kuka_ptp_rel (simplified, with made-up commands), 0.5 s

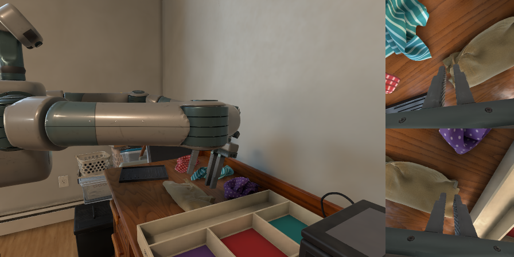R joints 92 40 -95 87 -77 96 -140, 617 -268 80, -24 3 -97, 11 -99 -6, 16. L joints 93 -5 -102 52 113 -92 27, 642 -82 61, -29 1 -96, -45 -88 12, 16. Torso joints 582. Base. Camera 158 -876 423, 52 84 -18, 85 -52 2

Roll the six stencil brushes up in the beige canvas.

R: PTP_REL {A1 0.43, A2 0.41, A3 -0.13, A4 1.63, A5 -0.50, A6 -0.57, A7 4.30}
R: GRIP(76.2)
L: PTP_REL {A1 0.74, A2 1.32, A3 0.13, A4 2.58, A5 -0.37, A6 0.97, A7 2.12}
L: GRIP(36.1)
